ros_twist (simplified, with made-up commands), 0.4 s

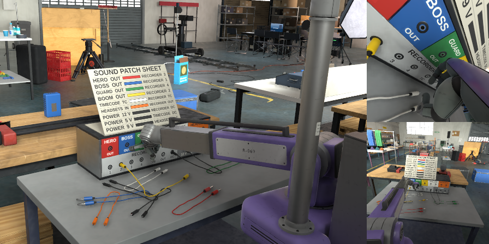R 849 114 84, 12 -35 -93, 94 -26 22, 7, tips 17 29 104, 18 67 105, 6 36 86, -8 31 78, -18 32 70. Base. Camera -653 910 751, 81 -52 -28, -53 -85 4

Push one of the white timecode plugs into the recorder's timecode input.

twist: {linear: {x: 0.000, y: -0.050, z: -0.001}, angular: {x: -0.39, y: 0.13, z: 0.47}}
gripper: {position: 0.007}
thumb: {thumb_x: 0.000, thumb_y: 0.000, thumb_z: 0.000}
index: {index_x: 0.000, index_y: 0.000, index_z: 0.000}
middle: {middle_x: 0.000, middle_y: 0.000, middle_z: 0.000}
ring: {ring_x: 0.000, ring_y: 0.000, ring_z: 0.000}
little: {little_x: 0.000, little_y: 0.000, little_z: 0.000}
cmd_vel: {linear: {x: 0.000, y: 0.000}, angular: {z: 0.000}}
